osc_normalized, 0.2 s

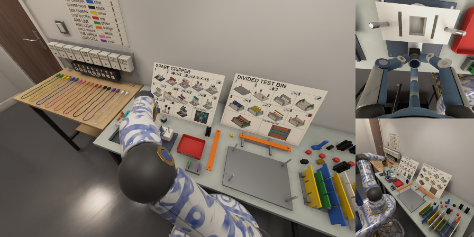R 351 423 880, 0 -1 -100, -45 -89 1, 25, tips 0 -21 147, 18 9 147, -18 9 147. Base. Camera 14 178 1478, 63 22 -75, 33 -94 0

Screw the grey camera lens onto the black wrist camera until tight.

[0.003, 0.002, 0.013, 0.000, 0.000, 0.000, 0.87, 0.000, 0.000, 0.000, 0.000, 0.000, 0.000, 0.000, 0.000, 0.000, 0.000, 0.000, 0.000]
